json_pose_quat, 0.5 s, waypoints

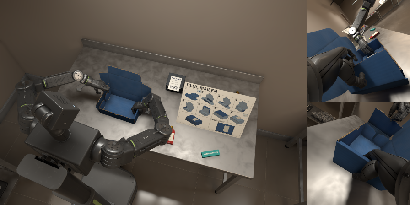R 479 -117 16, -21 0 -98, -4 100 0, 18, tips 12 24 105, 17 53 105, 3 57 105, -10 52 102, -24 54 92. L 486 113 130, 0 -33 -94, -26 91 -32, 25, tips 14 -13 90, 13 -66 92, 5 -37 62, -9 -34 55, -18 -33 50. Base. Camera -162 -494 1444, 46 19 -87, 37 -93 0
{"right": {"position": [0.479, -0.117, 0.016], "rotation": [0.105, 0.019, -0.994, 0.000], "gripper": 0.018, "thumb": [0.012, 0.024, 0.105], "index": [0.017, 0.053, 0.105], "middle": [0.003, 0.057, 0.105], "ring": [-0.010, 0.052, 0.102], "little": [-0.024, 0.054, 0.092]}, "left": {"position": [0.486, 0.113, 0.130], "rotation": [0.020, 0.128, -0.977, 0.167], "gripper": 0.025, "thumb": [0.014, -0.013, 0.090], "index": [0.013, -0.066, 0.092], "middle": [0.005, -0.037, 0.062], "ring": [-0.009, -0.034, 0.055], "little": [-0.018, -0.033, 0.050]}, "base": [0.000, 0.000, 0.000]}

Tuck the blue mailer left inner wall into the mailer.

{"right": {"position": [0.473, -0.119, -0.001], "rotation": [0.134, 0.016, -0.991, 0.000], "gripper": 0.004, "thumb": [0.013, 0.031, 0.104], "middle": [0.003, 0.058, 0.105], "ring": [-0.010, 0.053, 0.102], "little": [-0.023, 0.054, 0.092]}, "left": {"position": [0.486, 0.179, 0.144], "rotation": [0.022, 0.128, -0.976, 0.173], "thumb": [0.013, -0.013, 0.091], "index": [0.013, -0.065, 0.092], "little": [-0.017, -0.033, 0.050]}}
